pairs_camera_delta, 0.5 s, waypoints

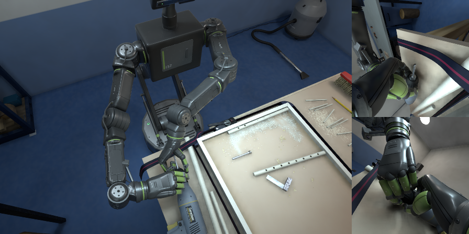R 19 229 746, 63 26 73, 73 -51 -45, 24, tips 15 19 124, 15 72 125, 6 44 74, -10 40 66, -21 39 59. L 11 207 762, 46 88 13, 87 -43 -22, 25, tips 15 -18 124, 15 -74 126, 6 -43 74, -10 -40 66, -21 -39 60. Camera 1743, -1 -52 -85

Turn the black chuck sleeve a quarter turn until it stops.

R: position x=+0 y=+0 z=+0 grip=-3 thumb thumb_x=+0 thumb_y=+3 thumb_z=+0 index index_x=+0 index_y=-6 index_z=+0 middle middle_x=+0 middle_y=+0 middle_z=+0 ring ring_x=+0 ring_y=+0 ring_z=+0 little little_x=+0 little_y=+0 little_z=+0 | L: position x=+0 y=+0 z=+0 rotation rx=-0.9 ry=-3.6 rz=+1.7 grip=-19 thumb thumb_x=+1 thumb_y=-18 thumb_z=-3 index index_x=+2 index_y=+21 index_z=-5 middle middle_x=+0 middle_y=+0 middle_z=-2 ring ring_x=+0 ring_y=+0 ring_z=-2 little little_x=+0 little_y=-1 little_z=-1
